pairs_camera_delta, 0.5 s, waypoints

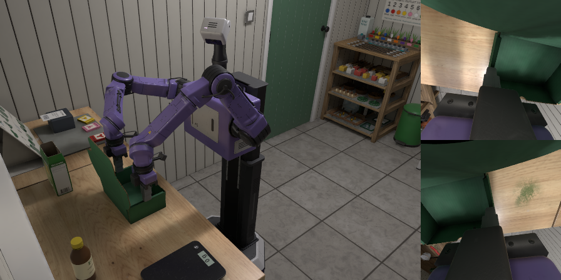R -370 116 1374, -2 85 52, -62 -42 66, 0. L -230 206 1228, -1 86 52, -63 -41 66, 0. Base. Camera 904, 1 -85 -52

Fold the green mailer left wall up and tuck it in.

R: position x=-17 y=-79 z=+22 rotation rx=+0.3 ry=+0.1 rz=-0.4 grip=+14 | L: position x=-1 y=+10 z=+5 rotation rx=+0.3 ry=+0.3 rz=-0.4 grip=+1 | base forward=+0 left=+0 turn_left=+0.0
